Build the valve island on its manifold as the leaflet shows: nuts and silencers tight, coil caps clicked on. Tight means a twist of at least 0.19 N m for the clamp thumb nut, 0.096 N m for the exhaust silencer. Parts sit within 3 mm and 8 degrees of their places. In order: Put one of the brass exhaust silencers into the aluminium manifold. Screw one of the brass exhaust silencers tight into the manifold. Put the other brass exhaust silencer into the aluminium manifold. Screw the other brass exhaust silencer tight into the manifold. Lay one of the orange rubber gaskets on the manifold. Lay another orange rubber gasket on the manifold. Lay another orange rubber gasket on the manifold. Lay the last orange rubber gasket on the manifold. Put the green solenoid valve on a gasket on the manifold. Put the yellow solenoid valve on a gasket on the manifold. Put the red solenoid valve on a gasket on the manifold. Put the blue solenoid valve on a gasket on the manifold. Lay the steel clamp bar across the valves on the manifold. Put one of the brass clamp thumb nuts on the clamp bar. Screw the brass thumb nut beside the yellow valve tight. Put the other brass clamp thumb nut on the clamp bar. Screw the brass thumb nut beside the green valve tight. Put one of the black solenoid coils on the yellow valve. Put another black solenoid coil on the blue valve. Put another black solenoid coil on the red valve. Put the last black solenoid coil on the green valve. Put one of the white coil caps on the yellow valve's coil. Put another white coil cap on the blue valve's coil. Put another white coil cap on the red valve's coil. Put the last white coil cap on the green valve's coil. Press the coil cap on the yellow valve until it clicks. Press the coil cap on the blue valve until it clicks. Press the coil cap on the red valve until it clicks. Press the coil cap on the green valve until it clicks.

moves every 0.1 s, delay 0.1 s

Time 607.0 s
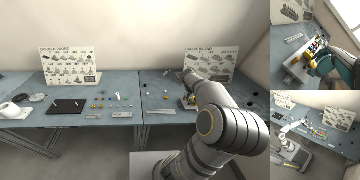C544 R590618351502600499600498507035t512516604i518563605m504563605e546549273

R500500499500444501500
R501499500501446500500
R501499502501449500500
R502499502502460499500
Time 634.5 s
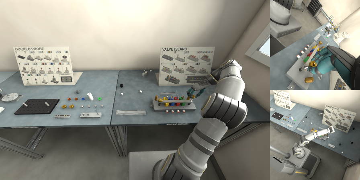C544 R588611350498600501400498499019t512522604i517552605m504554605e565563293

R500504500
R500506500
R499508500
R499509500
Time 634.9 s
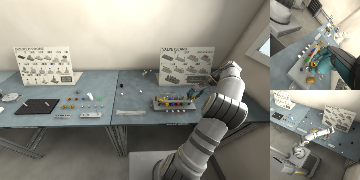C544 R588612349498600501400498499019t512522604i517553605m504554606e565563293

R499509500
R499510500
R499509501t500509498i500495498
R499507500t500511497i500495498m500497498
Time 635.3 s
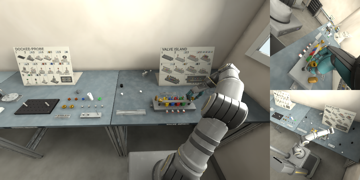C544 R587615349498600501400498500018t512522604i517551605m504554605e565563293

R499506501
Rt500512497i500496499m500496498
Rt500508498m500497499
Rt500508498
Rm500497499
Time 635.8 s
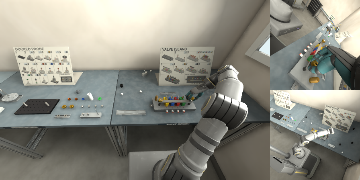C544 R587617349498600501400498500014t513525604i518549604m504553604e565563293

hold
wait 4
R499500502500523500500
R498500502500546500500
R498500503500565500500t499506499
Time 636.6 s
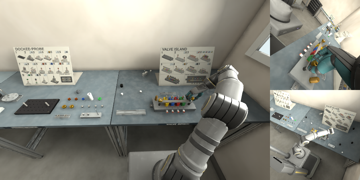C544 R587617349498600501400498504014t513525604i518549604m504553604e565562292

R498499503500571500500t499505499i500499500m500498500
R499499504500572500500t499506499m500497500
R499499503501572500500t499508498i500499499m500497499
R501499503501572500500i500497499
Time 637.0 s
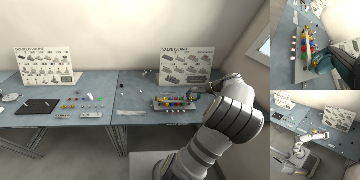C544 R587617351500600501432499573013t513525604i518548604m504552605e554553279

R501499503501570500500t499508498i499496499m500496499
R502499503500564500500
R502499503500557499500t501506499m500498500
R502499503500552499500t501505499i500499500m500499500
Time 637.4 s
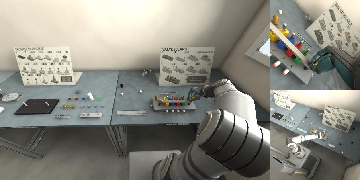C544 R588617352500600501506499600003t512531603i517545603m504549604e543548267

R502498503501550498500i500499500m500499500
R502498503501549499500t501504499i500498500m500498500
R503498503500551499500
R504499502500557499500t500504499i500498500m500497499
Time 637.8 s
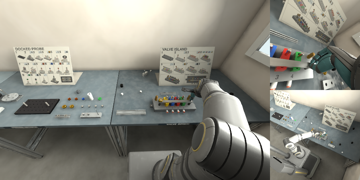C544 R589617352501600500561499579000t513533602i517544603m504548604e539548263

R505499501500564498500i500498500
R505499501500569498500m500497499
R505498500500572498500t499505498m500497499
R504499499500573498500i500498499
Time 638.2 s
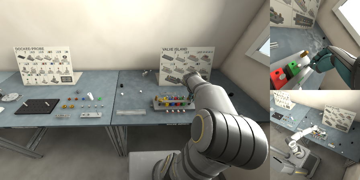C544 R590617351501600499598499522000t514533603i517542603m504547604e542549271

R503500497500573499500t500507498
R502500497500573499500i500499500
R502501496499567500500m500499500e524530547
R501501497499547500500t500508497m500499500
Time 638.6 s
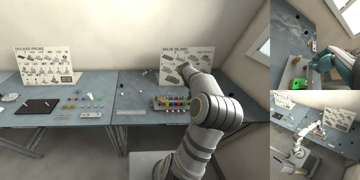C544 R591617350501600499581499442000t514532603i517540603m504546604e551555288

Rm500498500
Rt500509497
Rt499509497
hold
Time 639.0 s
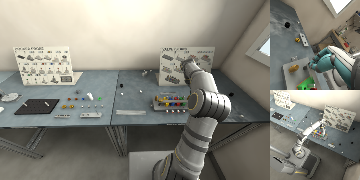C544 R591617349501600498552498414000t514532603i517540603m503546605e555561296

Rt499508497
Rt500504499m500499500
Rt500500499m500501500
Rt500499500i500501500
R500501499500500501500t500499500i500502500m500502500
Rt500499500i500504500m500503500
Rt499497500i500505500m500504500
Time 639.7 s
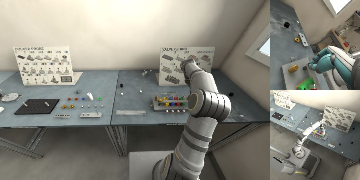C544 R591617349501600498551497414001t514530604i517541603m503546605e555561296

Rt499490500i500515501m500511500
Rt498483500i500519502m500514501
Rt499488501i500515502
Rt499494500
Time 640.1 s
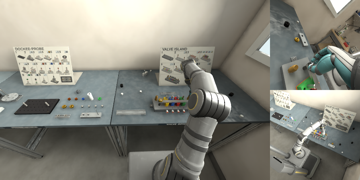C544 R591617349501600498551498414021t513522604i517554604m503556605e555561296

hold
Rt500501500
R499499500500486500500
R498499501500463500500i501501500
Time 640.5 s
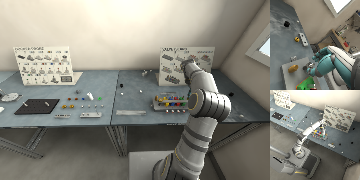C544 R591617349501600498552498414034t512516604i517561605m503562606e555561296

R498499501500442500500
R498499501500432500500
R499499501500429500500
R499499501500428500500
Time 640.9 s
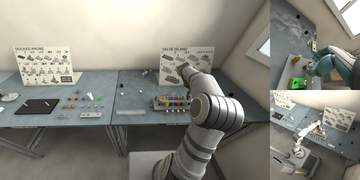C544 R591617350501600499592498461034t512516604i518562605m503562606e550554286

R499499500500428500500
R498499500500430500500
R499499500501434500500
R500498501501441500500
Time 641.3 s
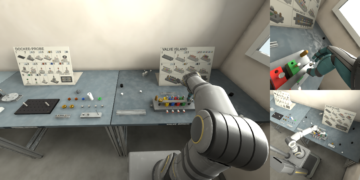C544 R590617351501600499591499542034t512516604i518562605m503562606e541548269

R502498501502446500500
R502498501501450500500
R502498501501451500500
R501498501501451501500
